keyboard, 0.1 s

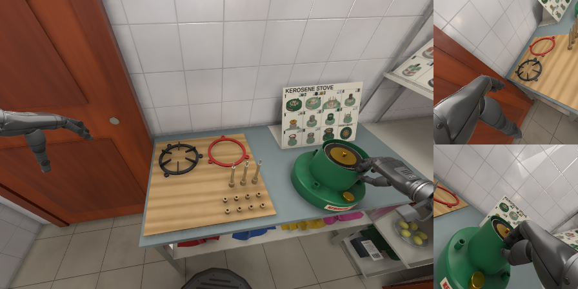R 459 450 312, -4 88 48, -17 -47 86, 0, tips 14 40 124, 19 54 126, 4 53 125, -12 59 120, -27 50 110. L -385 319 296, 0 100 1, -34 1 -94, 96, tips 15 12 123, 21 -106 124, 4 -106 125, -13 -107 122, -28 -104 102. Base. Head 5 45. Camera 632, 0 71 71, 100 0 0

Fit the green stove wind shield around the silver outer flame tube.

R> a1 f1
